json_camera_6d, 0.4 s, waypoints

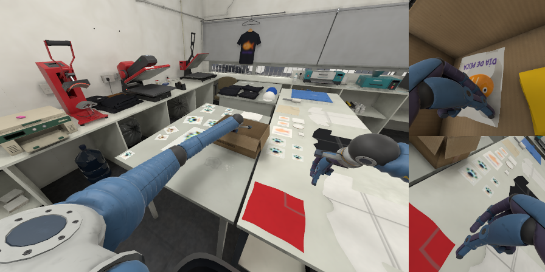R 444 170 552, -11 85 51, 41 -43 81, 17, tips 17 18 144, 15 67 142, 6 33 80, -9 31 70. L 234 30 1103, 0 87 49, 1 49 -87, 3, tips 15 -26 144, 15 -55 142, 6 -35 80, -9 -32 70. Camera 648, -1 -84 -54
{"right": {"position": [0.444, 0.170, 0.552], "rotation": [-0.906, -0.299, 0.300, 0.408, -0.427, 0.807], "gripper": 0.017, "thumb": [0.017, 0.018, 0.144], "index": [0.015, 0.067, 0.142], "middle": [0.006, 0.033, 0.080], "ring": [-0.009, 0.031, 0.070]}, "left": {"position": [0.234, 0.030, 1.103], "rotation": [1.000, -0.008, 0.006, 0.009, 0.486, -0.874], "gripper": 0.003, "thumb": [0.015, -0.026, 0.144], "index": [0.015, -0.055, 0.142], "middle": [0.006, -0.035, 0.080], "ring": [-0.009, -0.032, 0.070]}}

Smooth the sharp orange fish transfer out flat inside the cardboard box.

{"right": {"position": [0.445, 0.170, 0.551], "rotation": [-0.905, -0.299, 0.302, 0.409, -0.427, 0.806], "gripper": 0.018, "thumb": [0.015, 0.016, 0.144], "index": [0.015, 0.067, 0.143], "middle": [0.007, 0.035, 0.081], "ring": [-0.009, 0.031, 0.071]}, "left": {"position": [0.225, -0.007, 1.089], "rotation": [0.993, 0.065, -0.102, -0.121, 0.461, -0.879], "gripper": 0.003, "thumb": [0.014, -0.027, 0.144], "index": [0.015, -0.056, 0.142], "middle": [0.006, -0.035, 0.080], "ring": [-0.009, -0.032, 0.070]}}
